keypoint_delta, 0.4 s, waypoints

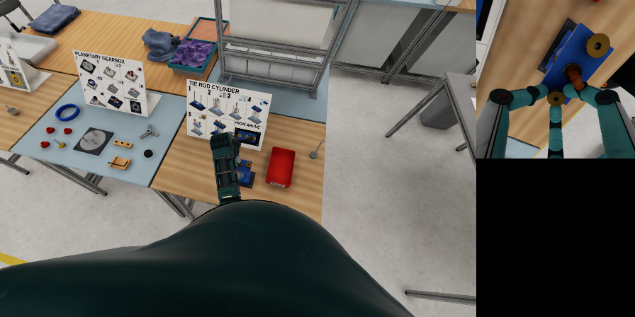R -37 762 428, 0 100 0, -20 0 -98, 26, tips 0 -21 151, 19 11 151, -18 10 151. Base. Camera 1720, 0 87 50, 100 0 0

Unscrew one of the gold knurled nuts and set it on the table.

R500501500531500482467499513t500500500i501501500m499501501
